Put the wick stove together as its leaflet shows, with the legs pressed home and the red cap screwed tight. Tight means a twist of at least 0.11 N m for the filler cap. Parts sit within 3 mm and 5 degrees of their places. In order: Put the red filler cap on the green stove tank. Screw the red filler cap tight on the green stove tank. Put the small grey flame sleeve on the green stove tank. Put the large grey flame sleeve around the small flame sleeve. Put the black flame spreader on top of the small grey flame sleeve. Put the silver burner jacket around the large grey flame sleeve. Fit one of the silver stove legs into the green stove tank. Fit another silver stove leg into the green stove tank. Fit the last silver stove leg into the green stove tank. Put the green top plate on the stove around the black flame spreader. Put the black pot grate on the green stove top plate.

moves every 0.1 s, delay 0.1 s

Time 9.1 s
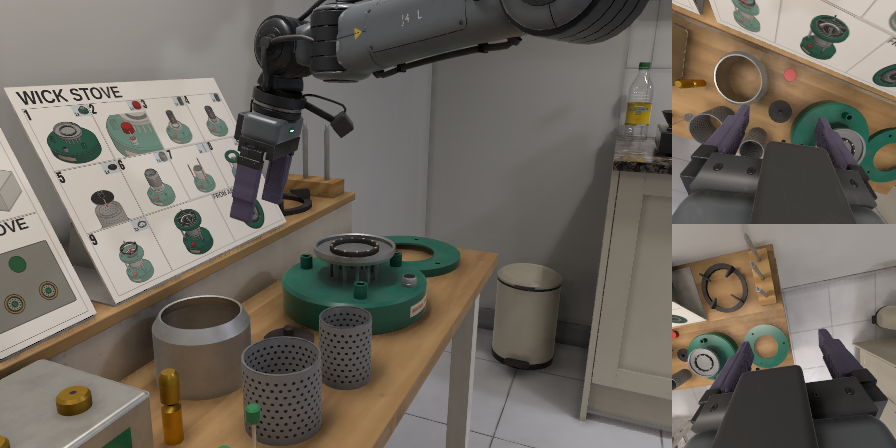C516 R524499571474595514543499590094e591381585 L472546439477597507527500596094e547480372

R507492523505500506500
R507492522505500506500e540514499
R508494520505501506500e541520497
R508495518505501506500
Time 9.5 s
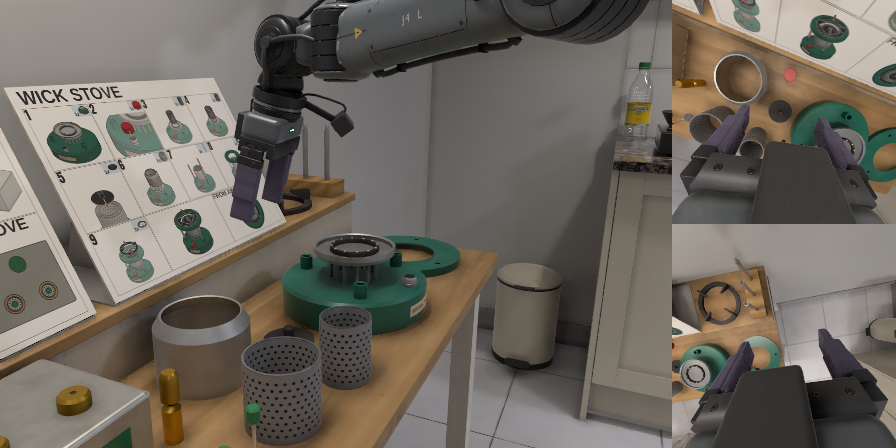C516 R526496580466592520544497590094e608386585 L472546439477597507527500596094e547480372

R508496515505501506500
R507497513505501506500
R507499510505500506500e536533487
R505500507505500505500e534536485
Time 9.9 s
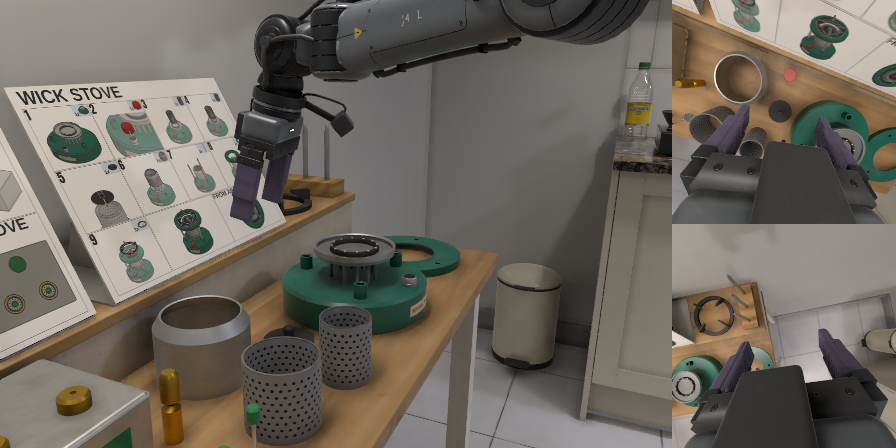C516 R530494588457586528546494589094e625397582 L472546439477597507527500596094e547481372

R502501503505500505500
R500503500504500505500e525543480
R498504498504500505500e522546477
R495505498505500504500e516548475
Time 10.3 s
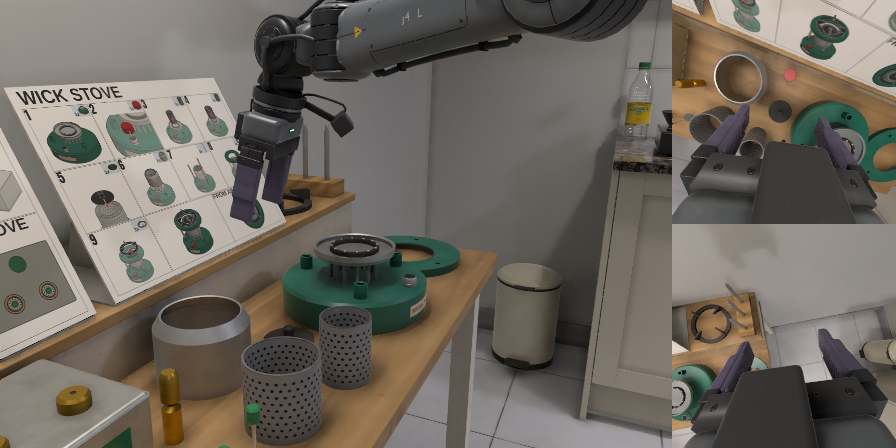C516 R532494590451580534546491588094e639414574 L472546439477597507527500596094e547480372

R493506500506499503500e511548473
R492509502506499501500e506548472
R493513502507499500500e501548470
R491514500507498498500e496547469
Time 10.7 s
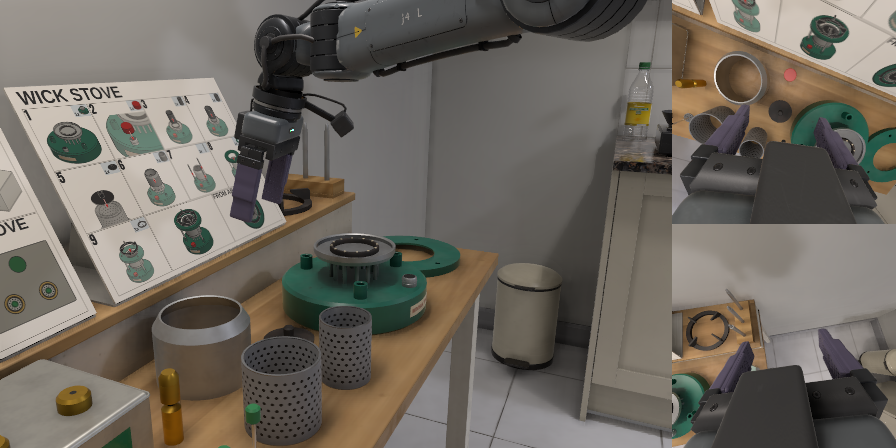C516 R529497590447575540546486588094e643435562 L472546439477597507527500596094e547480372

R491516498506498497500e491546468
R489515496505499497500e487543467
R491515496504500496500e484540466
R494514498502503495500e481536465
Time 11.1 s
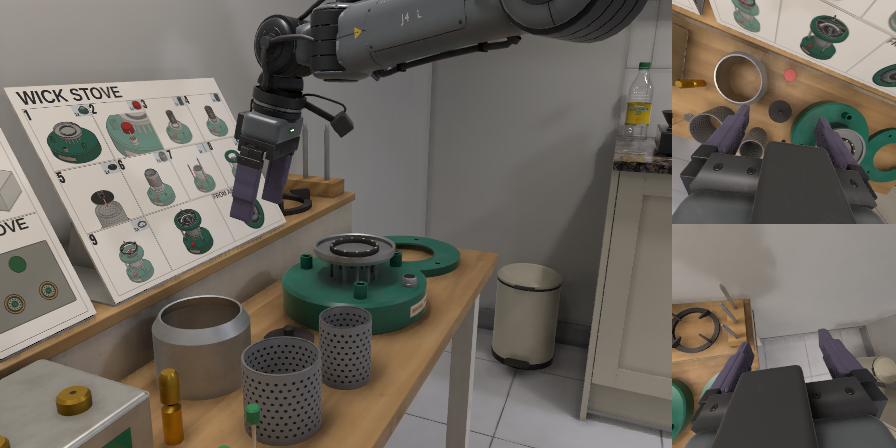C516 R525504589449573545543476587094e640456548 L472546439477597507527500596094e547480372

R500515499500506493500e480532465
R504517498498507493500e480528465
R506518494496508492500e479525466
R506519490495507492500e478521467
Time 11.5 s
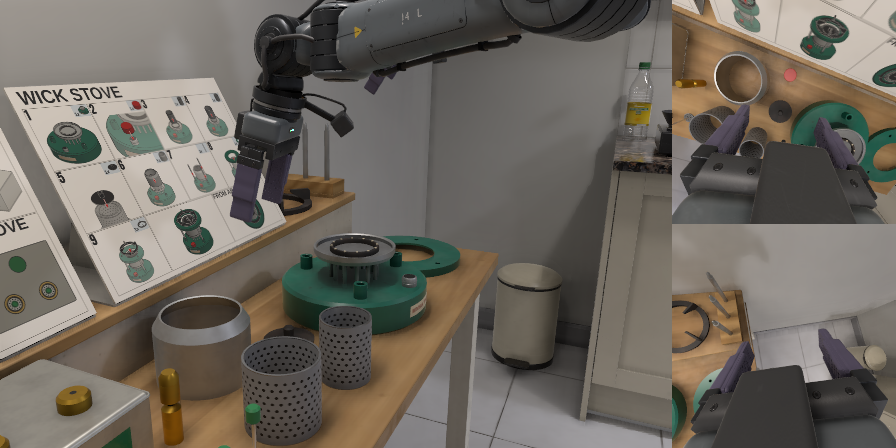C516 R524510588458577548545472585094e631470532 L472546439476597507527500596094e547480372

R505518486493505492500e478518468
R504519482491504492500e477515471
R502518479491503493500e478512473
R500517475490501493500
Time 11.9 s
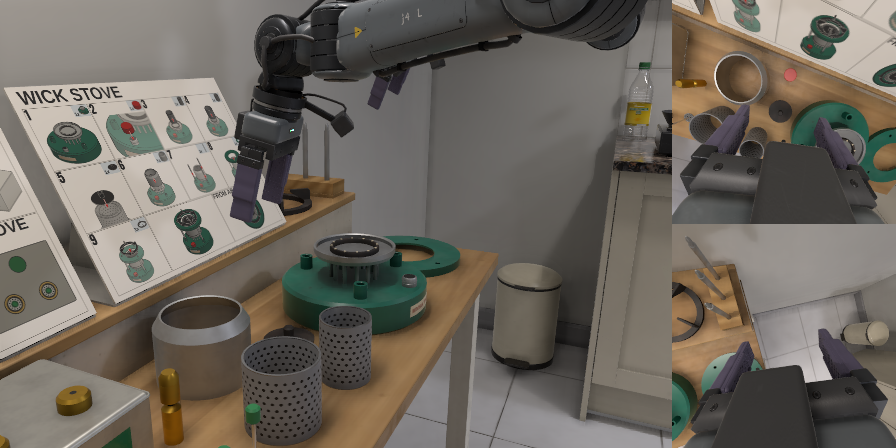C516 R526520582474587542550475583094e620479517 L472546439476597507527500596094e547480372

R499515473489500494500
R498513474490500495500
R498511475490499496500
R497509475490498496500
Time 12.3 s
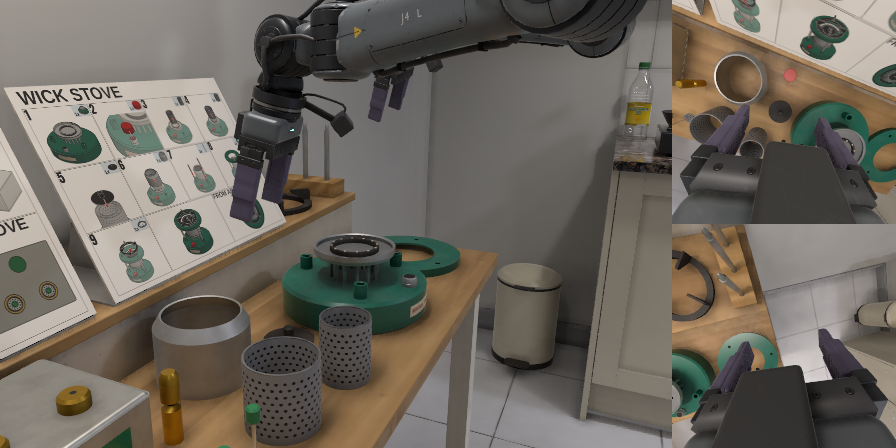C516 R526527570482594527549484586094e611483506 L472546439476597507527500596094e547480372

R495508476491498497500
R496506479492499498500e489501486
R497504481493499498500
R497503484494498499500
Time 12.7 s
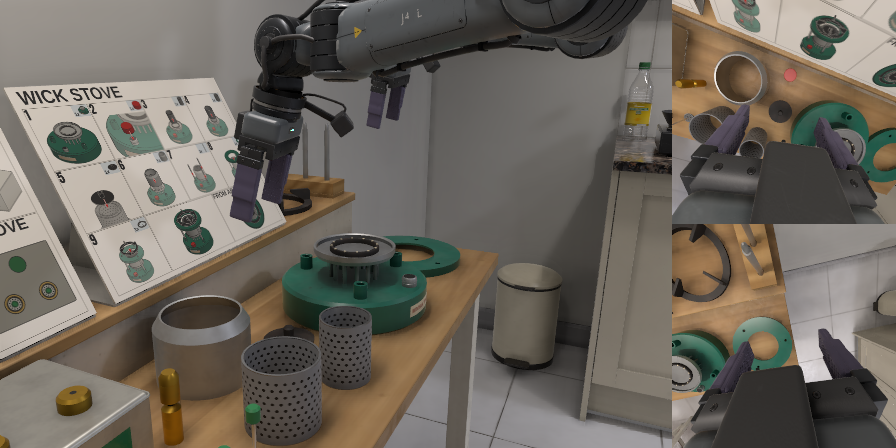C516 R524530560486598513546495589094e604484498 L472546439476597507527500596094e547480372

R497502489496498499500
R498502492497499499500
R499501496
hold
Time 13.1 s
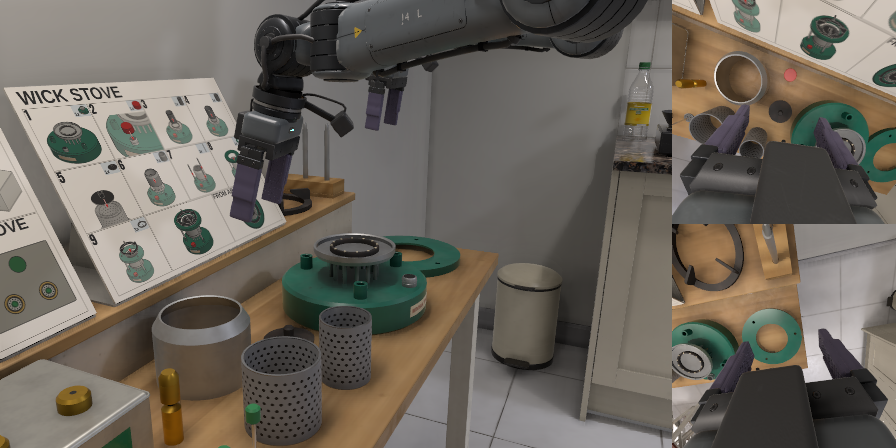C516 R523531554487599506544500590094e601484494 L472546439476597507527500596094e547480372

hold
R499500501500500500460 L500502500500500500460
R493502505500500500460 L497510502501499502460
R485504511500500500460 L494521505501498505460
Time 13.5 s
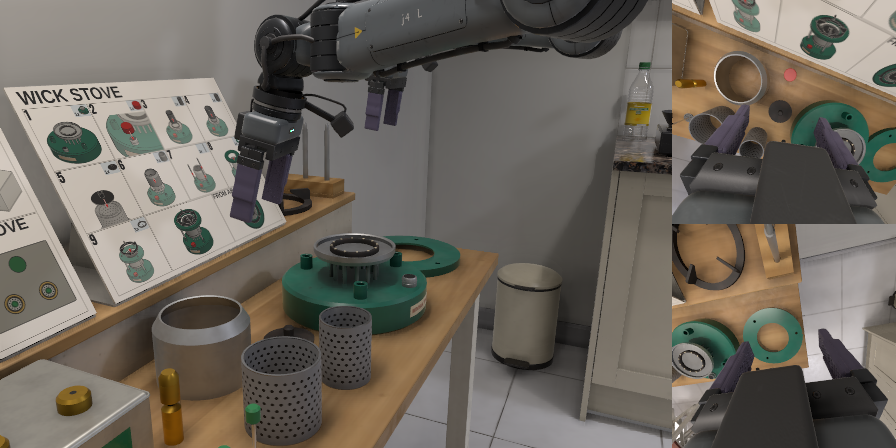C516 R523531554487599506544501590094e600484494 L472546439477597507527500596094e547480372

R477504517500500500460 L491532508502497508500
R473504519500500500460 L488539509502496509500
R477504517500500500469 L488543509502496509466
R483504514 L488542509502497509500
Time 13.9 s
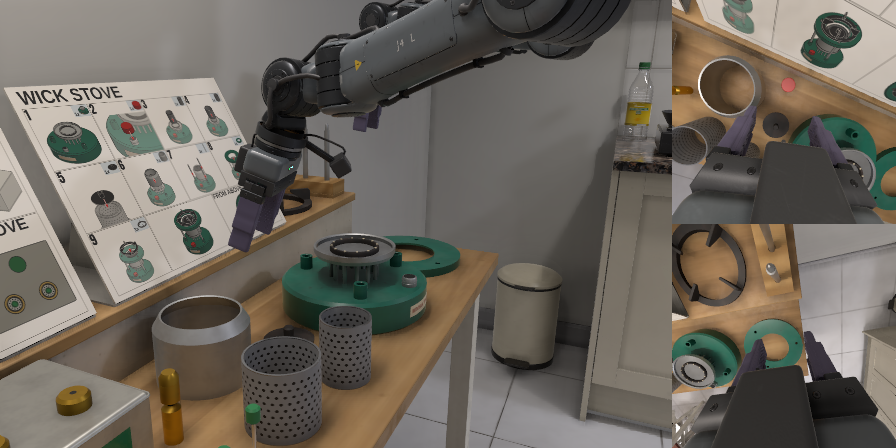C516 R514533560487599505544501590054e591484502 L468560442467594507523500597068e543481374

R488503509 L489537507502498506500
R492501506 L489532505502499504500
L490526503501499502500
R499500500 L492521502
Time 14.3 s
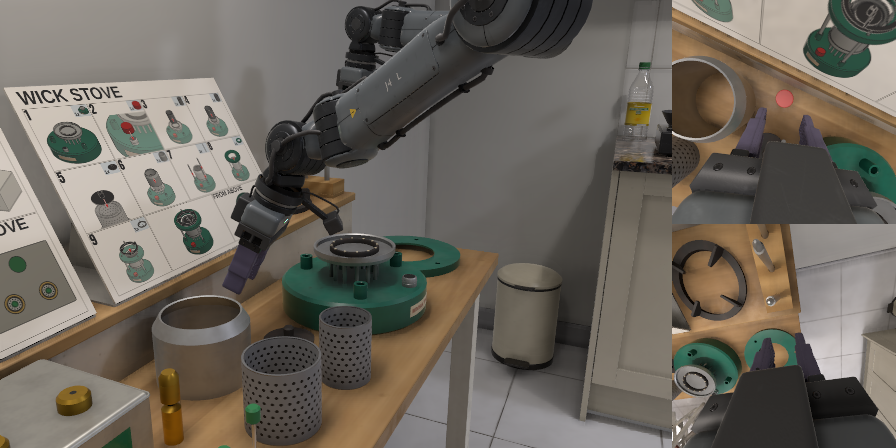C516 R508534565487599505544501590032e586484506 L463577445457590509519500598049e539483383

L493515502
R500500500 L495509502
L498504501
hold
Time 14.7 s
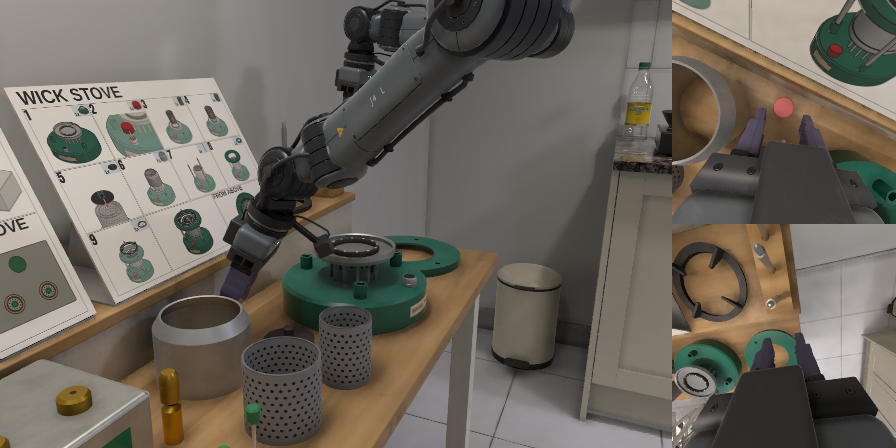C516 R507534565487599505544501590032e586484506 L460584446457590508519500598049e535484388

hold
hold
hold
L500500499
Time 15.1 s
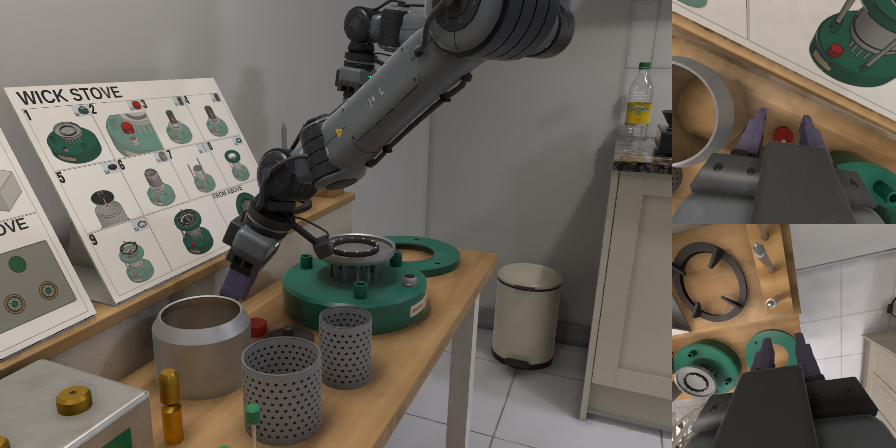C516 R507534565487599505544501590032e586484506 L460584446457590509519500598049e535484388

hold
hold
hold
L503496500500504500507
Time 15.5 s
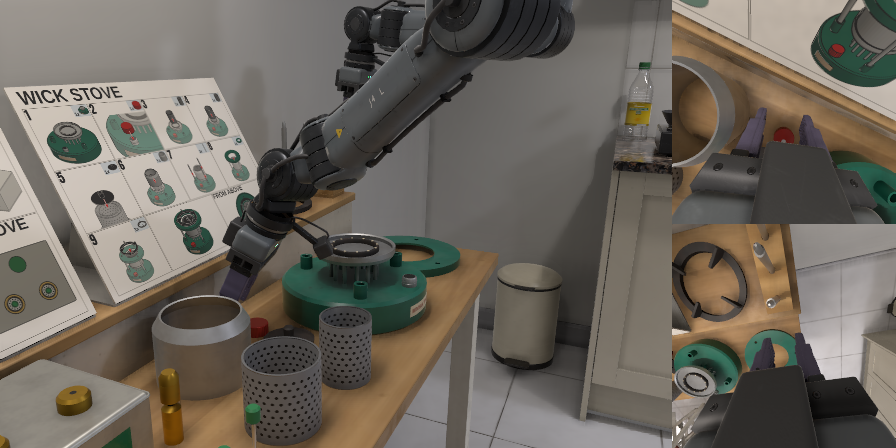C516 R508534565487599505544501590032e586484506 L460584446457590509519500598049e535484388

L507491500499509499500
L511487500499513497500
L514484502499516497500
L515485501499517497500
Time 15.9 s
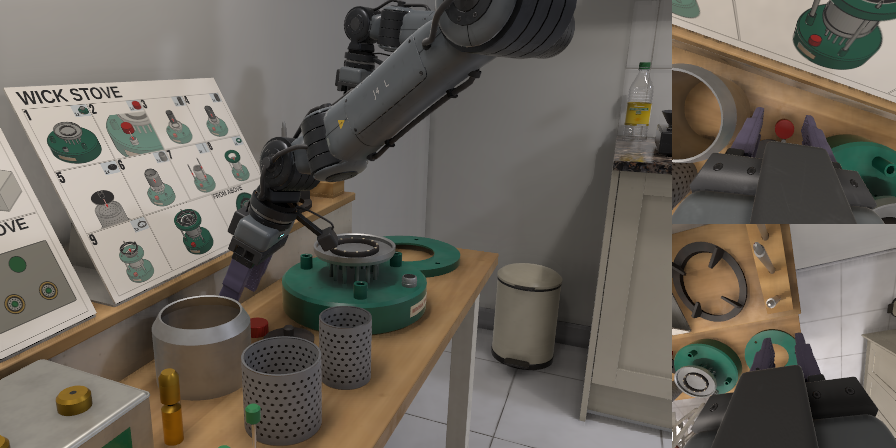C516 R508534565487599505544501590032e586484506 L463580446461591514534500594056e536483382

L515492501499516497500
L510507501499510498500
L504519501
L501519502
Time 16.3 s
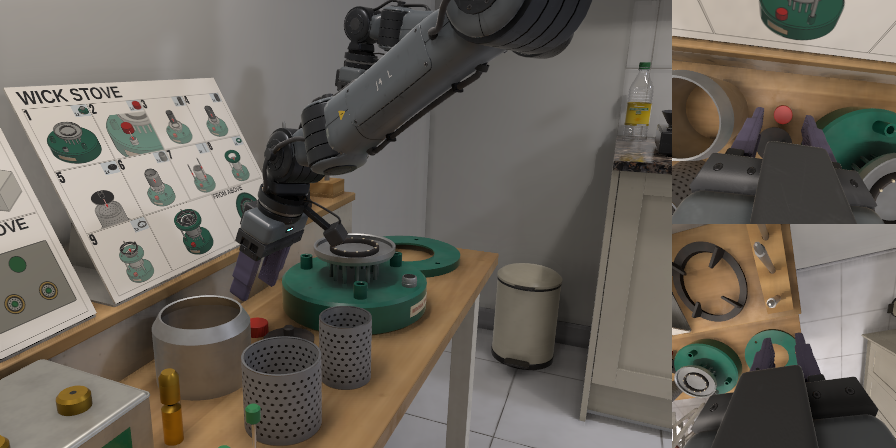C516 R507534565487599505544501590032e586484506 L469579446467592519551500586056e537482376

L500513500
L500506499
hold
hold
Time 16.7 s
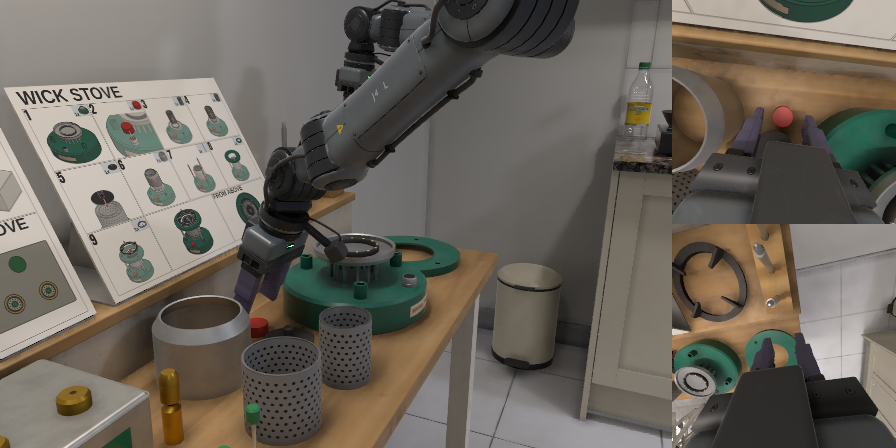C516 R508534565487599505544501590032e586484506 L469584447467592519551500586056e535483379

L500507500
L500515500
L500518501
L500517500
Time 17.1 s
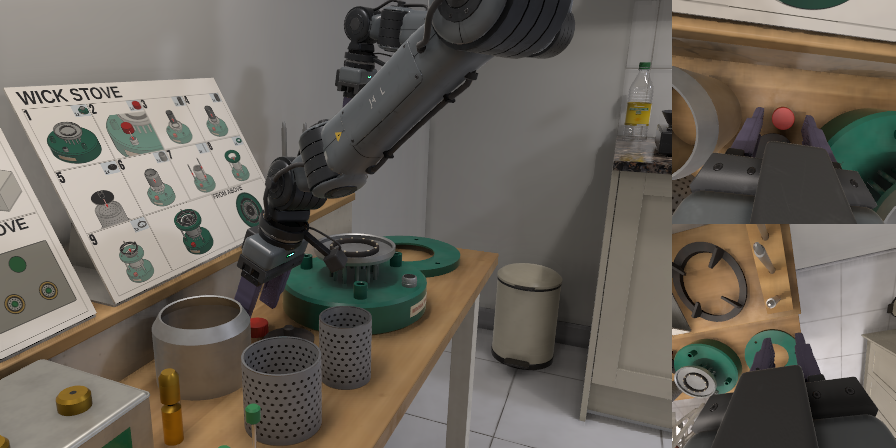C516 R508534565487599505544501590032e586484506 L469587447467592519551500586056e534483381

L499515500500501500500
L500512500
L500506500
hold
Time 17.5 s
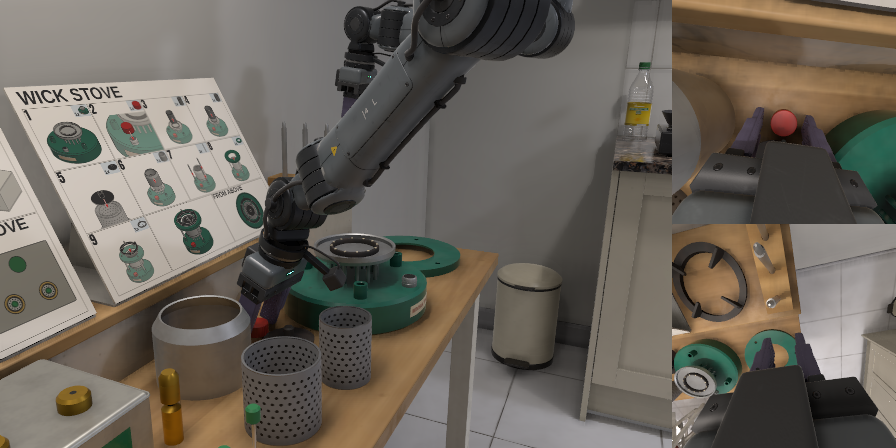C516 R507534565487599505544501590032e586484506 L468595447467592519551500586056e531484385

hold
L500500500500500500474
hold
hold
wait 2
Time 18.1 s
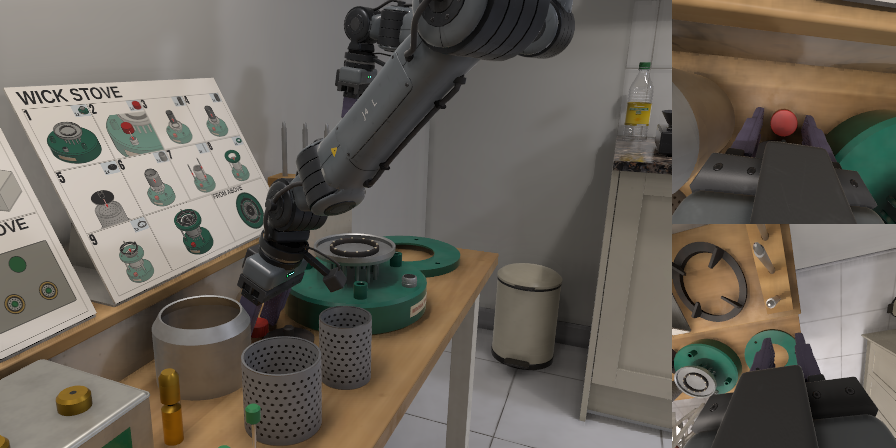C516 R508534565487599505544501590032e586484506 L468595447467592520551500586055e531484385

hold
hold
hold
L500494500
L500484500
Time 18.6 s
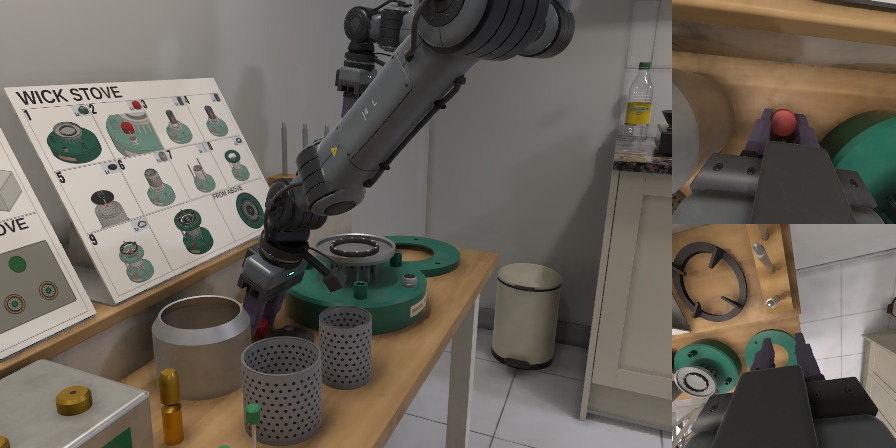C516 R507534565487599505544501590032e586484506 L468595447467592520551500586035e531484385

L500478499
L499479499
L499485500e501498490
hold
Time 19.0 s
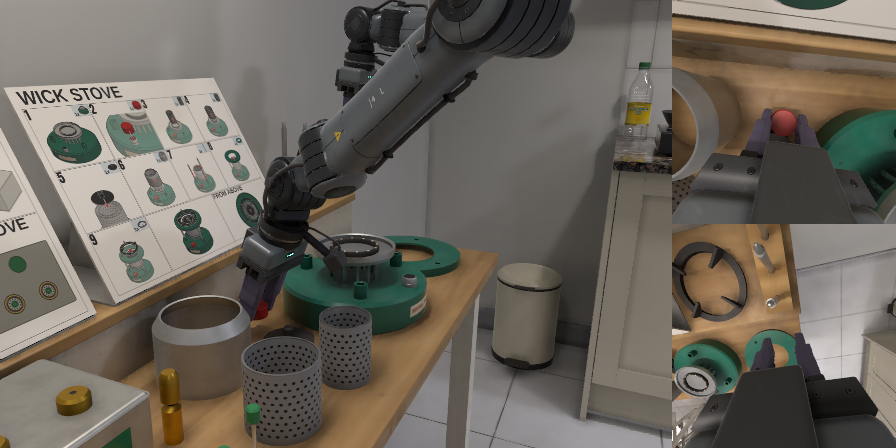C516 R508534565487599505544501590032e586484506 L468586446467592520551500586035e534483380

L500499500
hold
hold
L509493500500498500500
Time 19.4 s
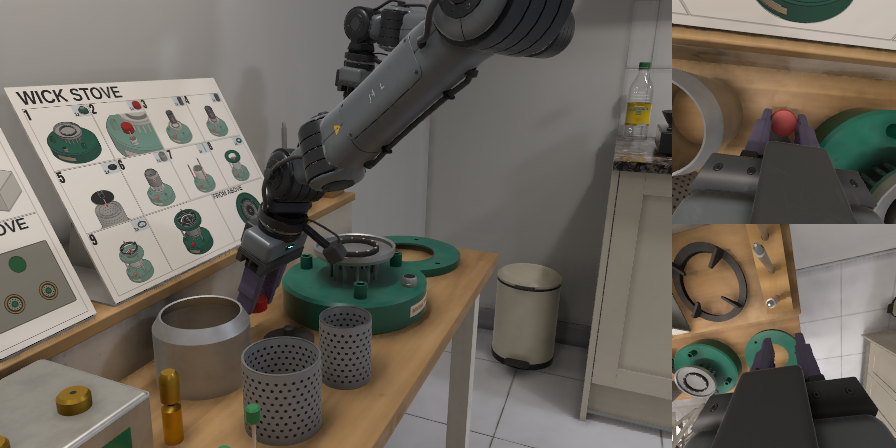C516 R508534565487599505544501590032e586484506 L468585447467592520551500586035e534483379

L520484500500496499500
L530477499500495500500
L534471499500494500500
L539469500500493500500
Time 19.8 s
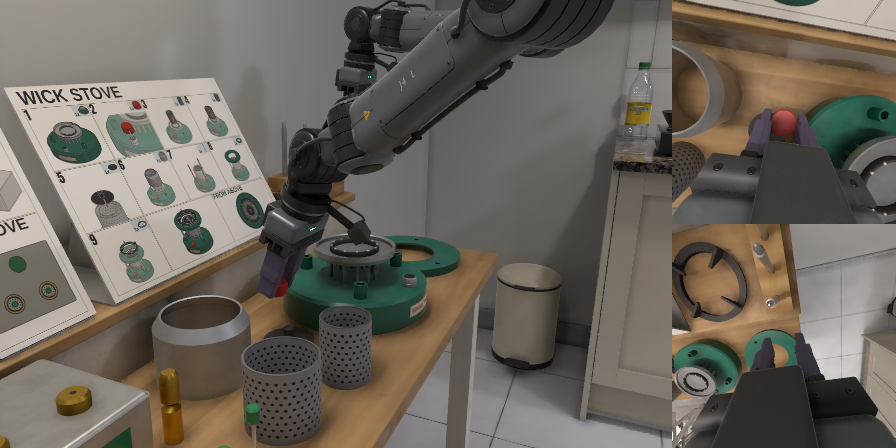C516 R507534565487599505544501590032e586484506 L478577446467593518546500589035e541481374

L541469502500493500500
L543473506500493500500
L544478509500493501500
L545485515499493501500
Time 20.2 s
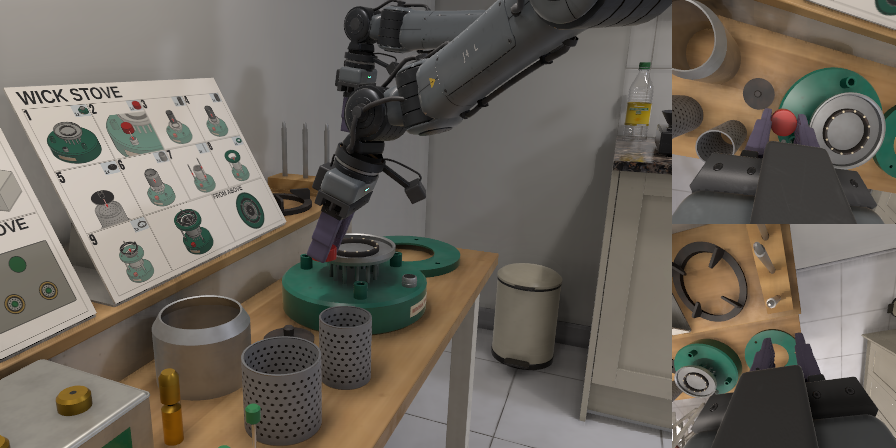C516 R507534565487599505544501590032e586484506 L497564448465593515536499593035e551478368

L546491519499492500500
L545495523500493500500
L544500524500494500500
L537507520499494500500
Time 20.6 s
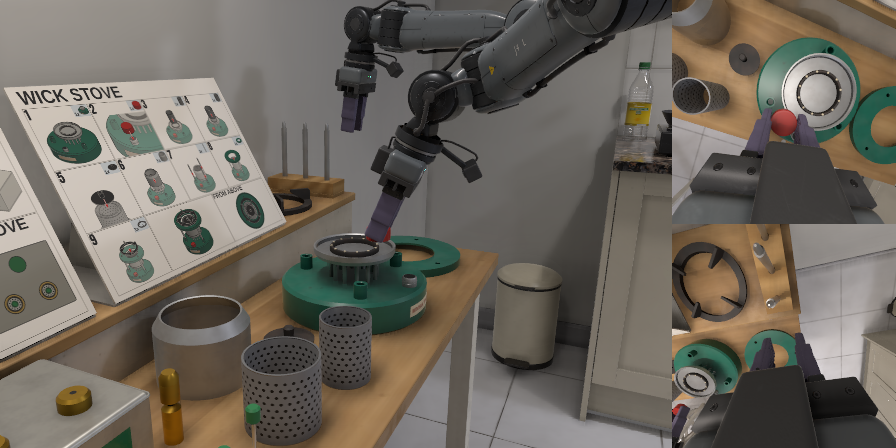C516 R508534565487599505544501590032e586484506 L517560456464593511526499597035e559478375

L528514516499495500500
L516520509e503501515
L508523504e497502507
L502519500
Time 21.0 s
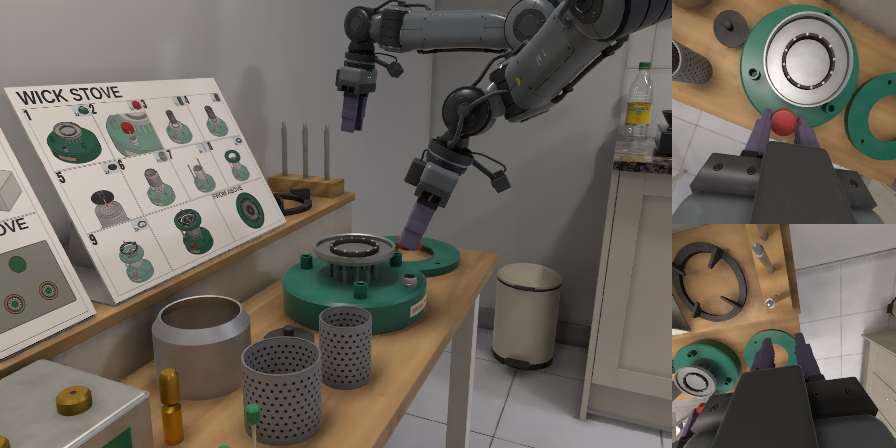C516 R508534565487599505544501590032e586484506 L528567462463592507521501598035e565478386

L500512500
L500506500
hold
hold
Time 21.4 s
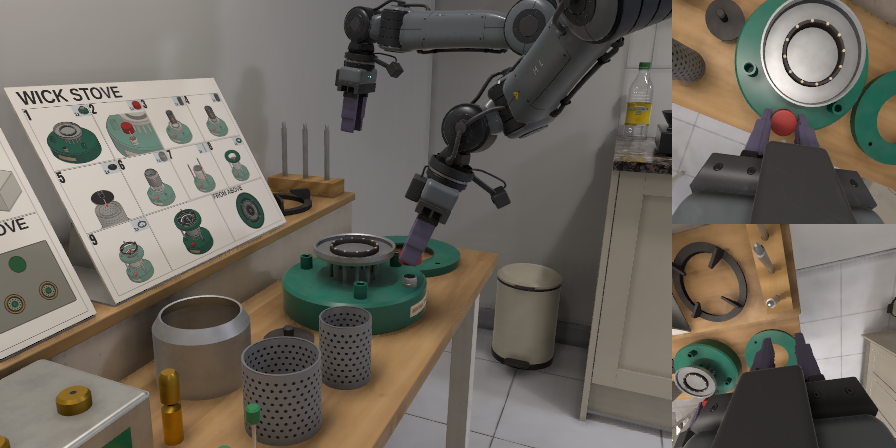C516 R507534565487599505544501590032e586484506 L528572462463593508521500598035e564479388

hold
Le490503497
L500499501e480506494
L499500500e476507494
Le476506494
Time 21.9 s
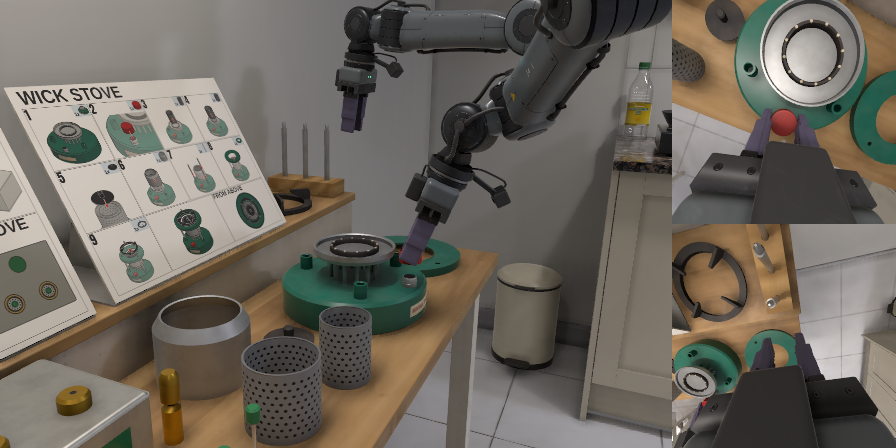C516 R508534565487599505544501590032e586484506 L528572462463593508521500598035e560480386

L500501500500497500500e483504499
L500503500500493500500
L501505500500490500500
L501506501500486500500
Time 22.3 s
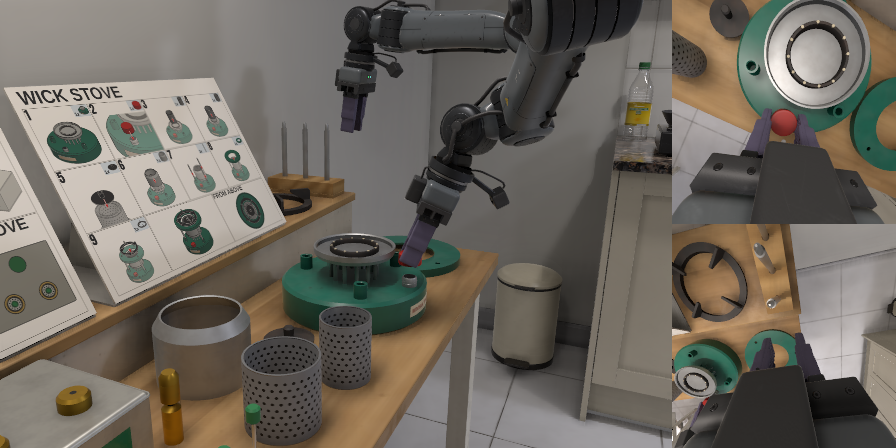C516 R507534565487599505544501590032e586484506 L528573462462593505514500599035e553482387

L500507500500484500500
L500506500500483500500
L500505499500484500500
L500504500500485500500
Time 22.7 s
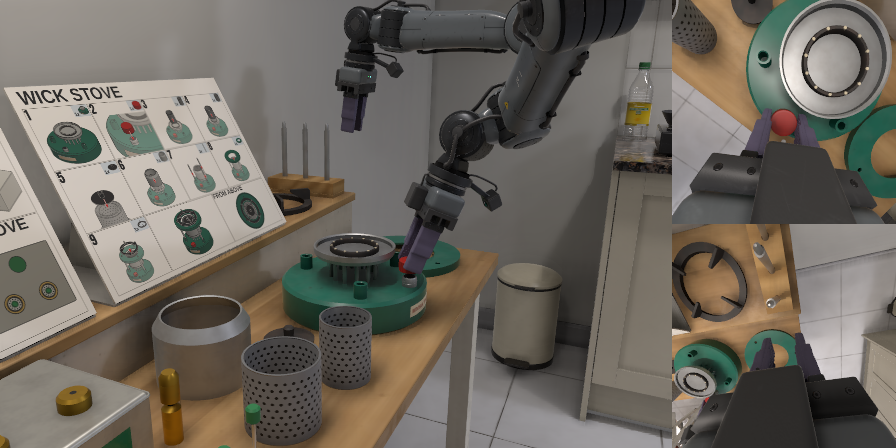C516 R507534565487599505544501590032e586484506 L528575462462593497492500600035e557481395

L499505500500488500500
L500505500500491500500
L500506499500495500500
L500508500
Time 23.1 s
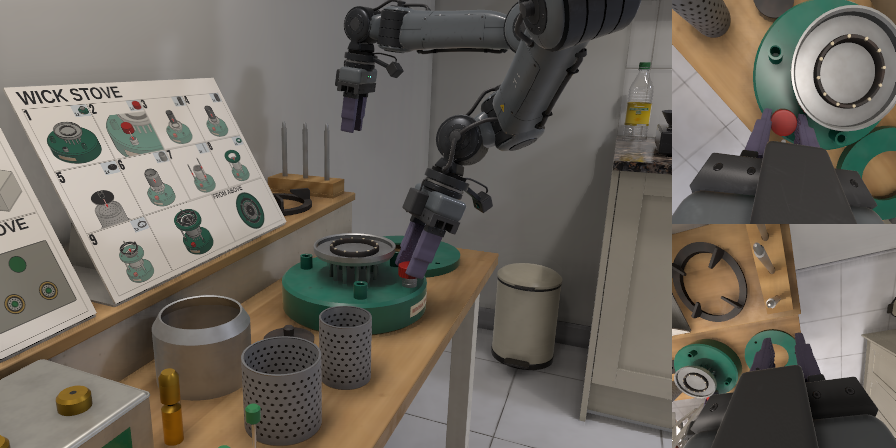C516 R507534565487599505544501590032e586484506 L528578462464593490472500596035e559480402

L500507500500507500500
L500503501500517500500e491504482
L500502502500530500500
L500502502500542500500
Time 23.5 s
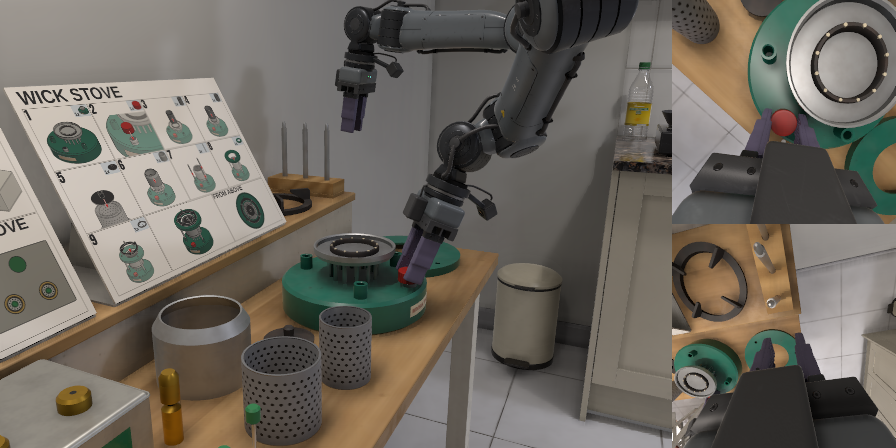C516 R507534565487599505544501590032e586484506 L528580462462592496489500599035e558481399

L500502502500549500500
L500502502500551500500e463500453
L501502502500551500500e457498459
L501502502500550500500e457495467
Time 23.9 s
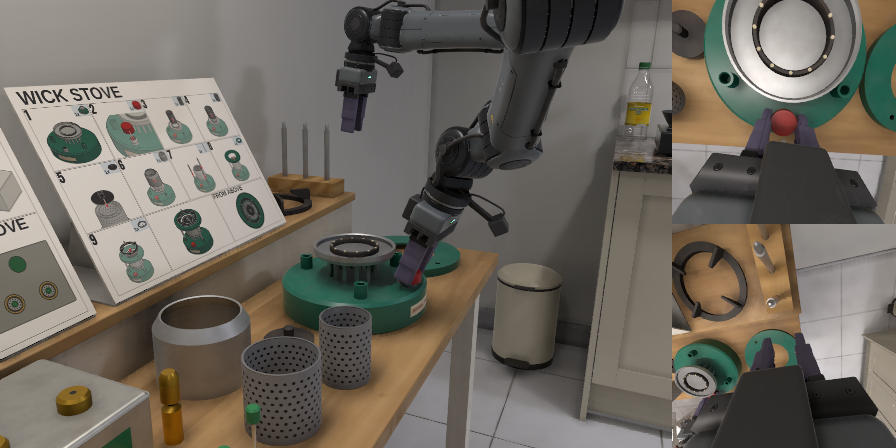C516 R508535565487599505544501590032e586484506 L528580462467592519551500586035e546482379

R500500501 L501502501500544500500e463495478
L501502501500534500500e471495487
L501502500500520500500e482497494
L501501500500508500500
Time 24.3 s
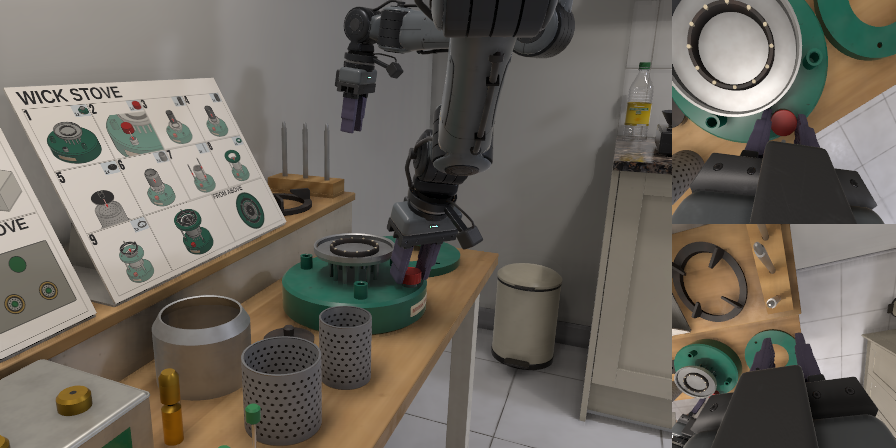C516 R507535565487599505544501590032e586484506 L528580463487593536594500535035e530480368

hold
L500501500500501500500
hold
L500501500500501500514
L500501500500500500510
hold
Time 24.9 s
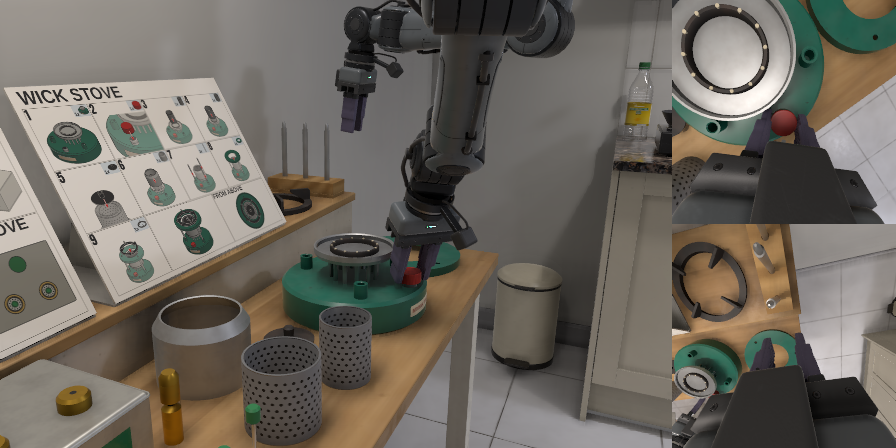C516 R507535565487599505544501590032e586484506 L528580463488593536595500531035e528479368

hold
hold
hold
hold
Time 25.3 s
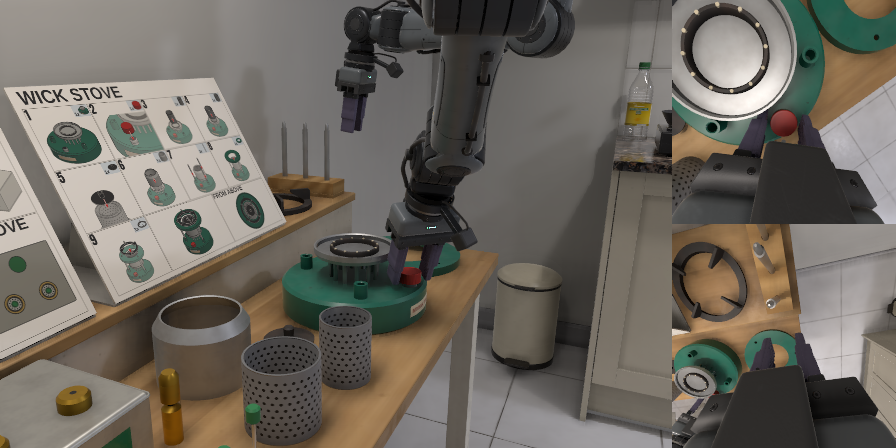C516 R507535565487599505544501590032e586484506 L528580463488593536595500532045e528480368

Le491500502
L501500501e477499504
Le470498507
Le469497508
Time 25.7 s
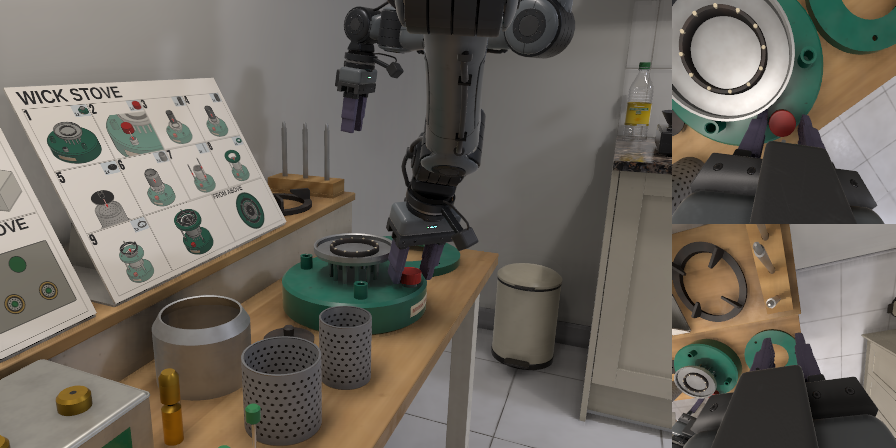C516 R507535565487599505544501590032e586484506 L528580463488592536595500532045e523479369

Le469496510
Le470495512
Le472495514
Le473494515
